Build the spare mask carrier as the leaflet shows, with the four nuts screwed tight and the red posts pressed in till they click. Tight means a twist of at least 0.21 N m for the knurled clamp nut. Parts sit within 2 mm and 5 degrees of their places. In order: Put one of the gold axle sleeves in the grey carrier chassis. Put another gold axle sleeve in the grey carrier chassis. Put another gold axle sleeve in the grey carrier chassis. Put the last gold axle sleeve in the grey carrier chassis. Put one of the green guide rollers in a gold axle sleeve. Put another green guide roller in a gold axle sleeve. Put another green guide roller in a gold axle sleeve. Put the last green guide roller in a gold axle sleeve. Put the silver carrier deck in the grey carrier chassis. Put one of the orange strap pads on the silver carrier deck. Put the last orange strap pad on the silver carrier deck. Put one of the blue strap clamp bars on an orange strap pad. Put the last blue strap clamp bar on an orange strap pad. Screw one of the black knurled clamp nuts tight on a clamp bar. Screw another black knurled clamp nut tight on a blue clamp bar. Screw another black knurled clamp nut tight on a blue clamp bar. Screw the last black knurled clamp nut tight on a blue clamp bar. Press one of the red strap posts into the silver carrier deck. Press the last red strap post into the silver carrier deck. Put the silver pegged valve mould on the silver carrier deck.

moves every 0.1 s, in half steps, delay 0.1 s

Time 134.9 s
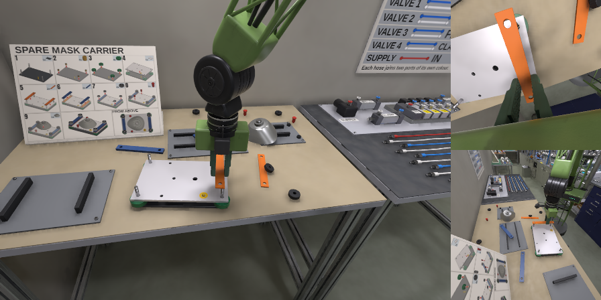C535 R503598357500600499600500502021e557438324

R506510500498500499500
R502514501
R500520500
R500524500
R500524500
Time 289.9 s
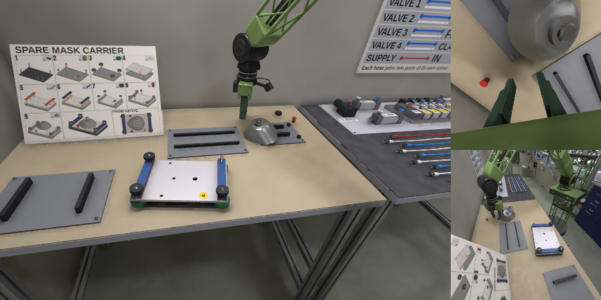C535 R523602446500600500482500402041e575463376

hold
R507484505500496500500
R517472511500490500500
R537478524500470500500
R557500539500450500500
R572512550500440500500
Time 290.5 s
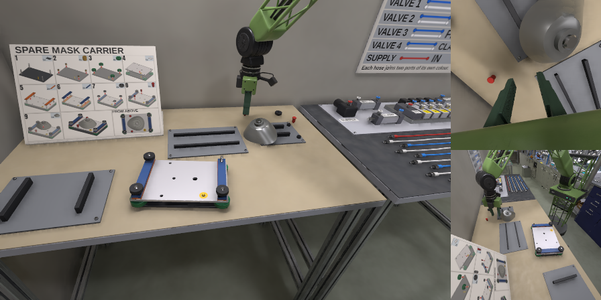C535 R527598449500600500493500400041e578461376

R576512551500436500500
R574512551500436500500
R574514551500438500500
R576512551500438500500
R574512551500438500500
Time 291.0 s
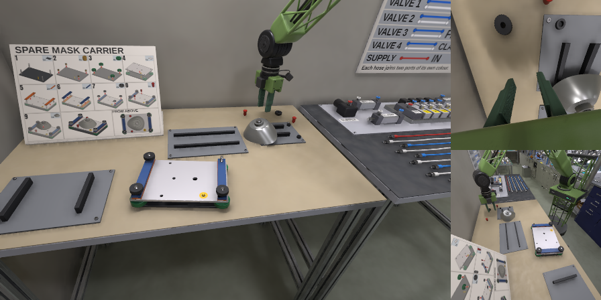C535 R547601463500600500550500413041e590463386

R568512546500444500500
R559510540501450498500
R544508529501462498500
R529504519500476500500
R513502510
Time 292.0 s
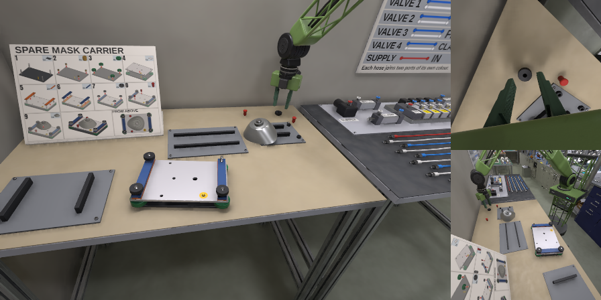C535 R566604476500600500587500451041e601467394

R496514498500482500500
R496520498500480500500
R496524498500480500500
R497532501500488500500
R497536501
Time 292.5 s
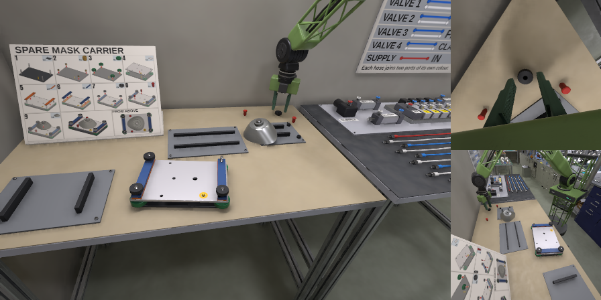C535 R565610476500600500594500465041e599470396

R500522500
hold
hold
R500500500
hold
R500500500
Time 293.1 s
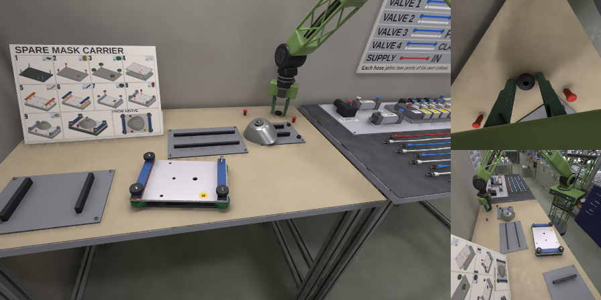C535 R565613476500600500594500465041e599472397

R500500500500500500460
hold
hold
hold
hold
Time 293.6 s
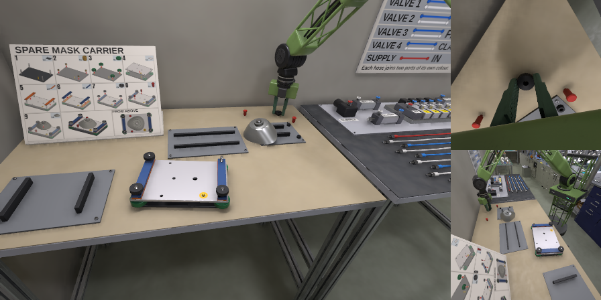C535 R565613476500600500594500465028e599472397

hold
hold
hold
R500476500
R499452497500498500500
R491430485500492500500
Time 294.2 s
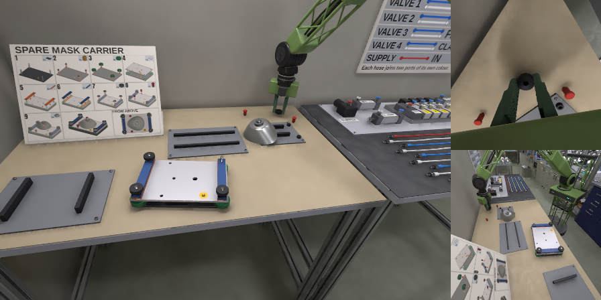C535 R565610476500600500594500465028e599471397

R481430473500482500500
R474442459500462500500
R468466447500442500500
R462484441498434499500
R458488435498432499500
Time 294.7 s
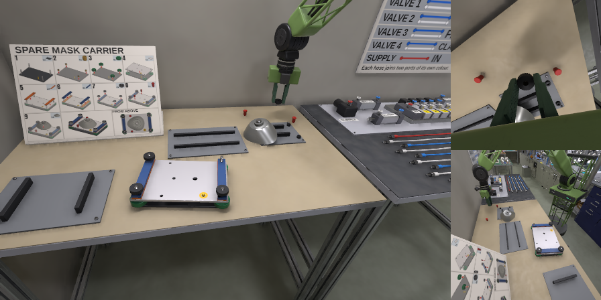C535 R559596465500600500600500499029e598459386

R456488434500432500500
R457490432500432500500
R459490433498432499500
R457490432498432499500
R457492432500434500500
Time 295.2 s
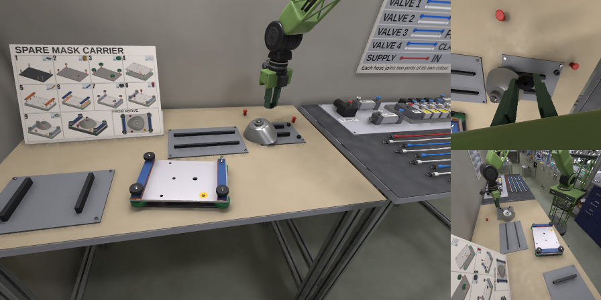C535 R547593447500600500580500560028e591451375

R457490432500434500500
R459490433498432499500
R457490432498432499500
R457488432500432500500
R457490432500432500500
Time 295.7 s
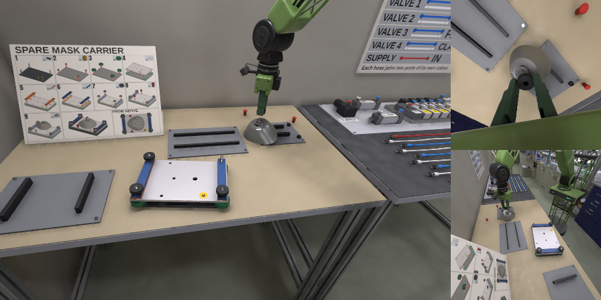C535 R535590428501600500528499596028e584445364

R457492432498434499500
R456490434497434501500
R458488435499432502500
R457490432500432500500
R458490430500432500500
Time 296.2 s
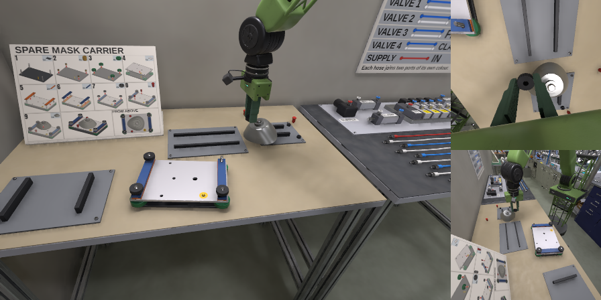C535 R524587410500600500465500594028e578440352

R457490432498432499500
R459490433498434499500
R457490432500434500500
R457490432499432502500
R458492435500434500500
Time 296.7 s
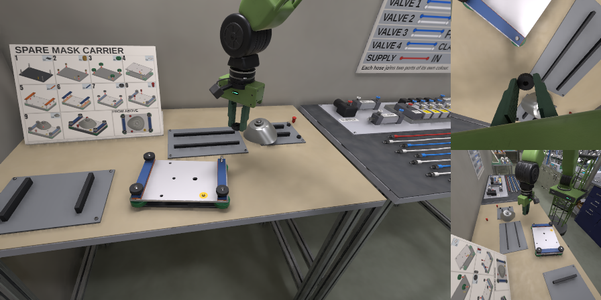C535 R512585391500600501416500554028e572437340

R461496443500440500500
R468502452498448499500
R482516471497468501500
R490528487
R497520497
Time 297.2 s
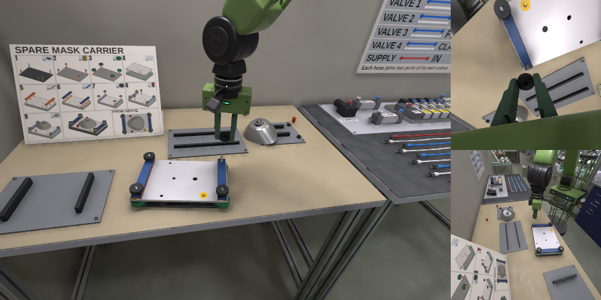C535 R505586379500600500401500512028e567436332

hold
hold
hold
hold
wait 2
R499518502
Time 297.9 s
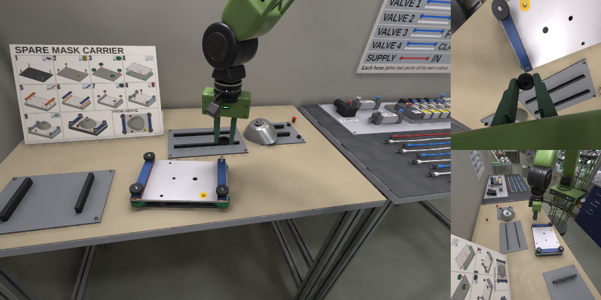C535 R504588378500600500401500513028e565437333

R497538503503500499500
R496546505
R497540501502500501500
R499534502
R500528500
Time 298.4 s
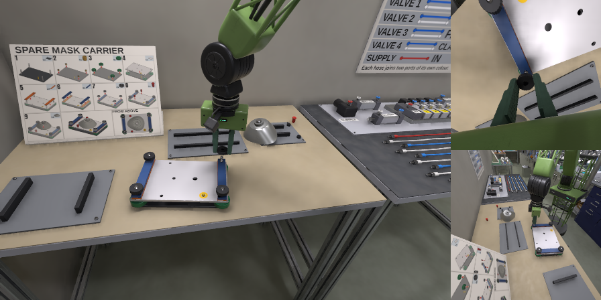C535 R504597379500600501401500513028e561442336

R500522500
R500522500
R500516500
hold
hold
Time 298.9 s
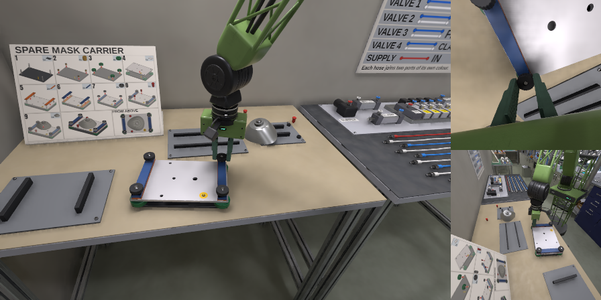C535 R503602379500600501401500513028e558445338

R502502501500534500500
R502502501500566500500
R502502501500578500500
R502502501500580500500
R502502501500582500500
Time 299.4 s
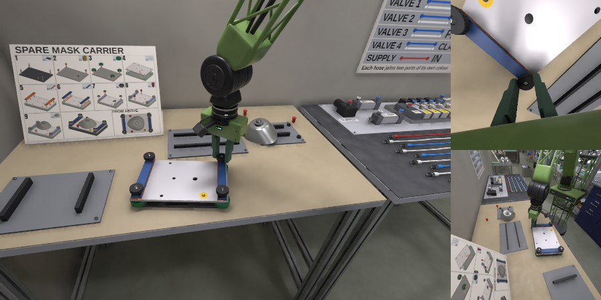C535 R504602379500600501417500556028e558445338

R502502501500582500500
R502502501500580500500
R502502501500580500500
R502502501500582500500
R502502501500584500500
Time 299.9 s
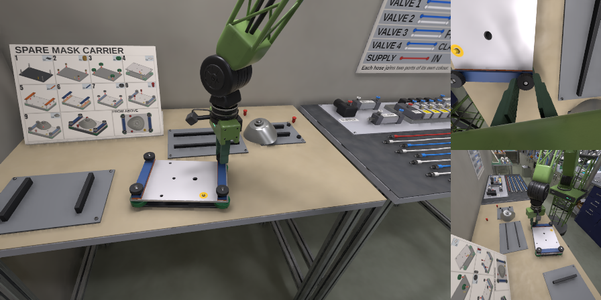C535 R504602379501600500485500599028e558446338

R500502500500584500500
R500502500501584498500
R502502501501584498500
R502502501500584500500
R500502500502584501500
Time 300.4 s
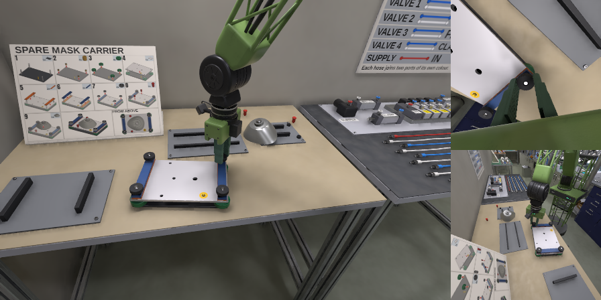C535 R504602378501600499553500585028e558446338

R500502500502584501500
R500502500500584500500
R502502501501584498500
R502502501501584498500
R500502500500584500500
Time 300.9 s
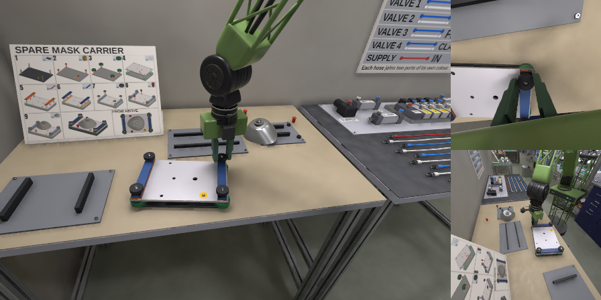C535 R504602378501600499597500523028e558446338

R500502500500584500500
R502502501501584498500
R501502503501584498500
R501502503500584500500
R499502502500584500500
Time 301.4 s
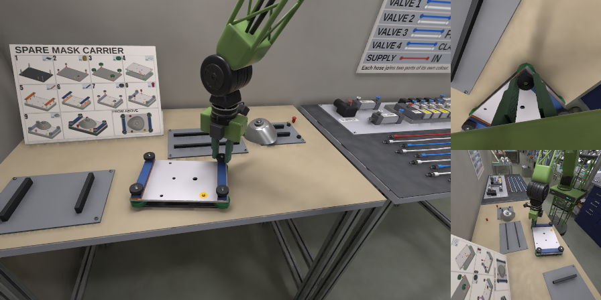C535 R503602378500600499585500448028e558446338

R501502503500584500500
R501502503500582500500
R501502503501576498500
R502502501501556498500
R502502501500534500500
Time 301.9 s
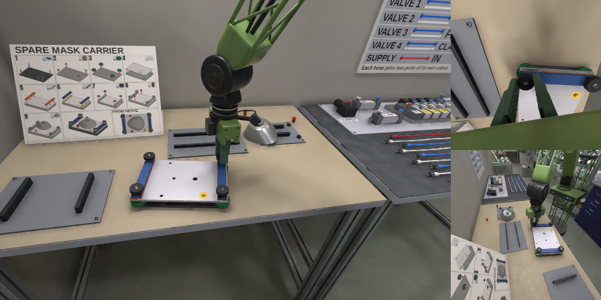C535 R503602379499600499528500404028e558446338

hold
hold
R500500500
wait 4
R500500500500500500514
R500500500500500500509
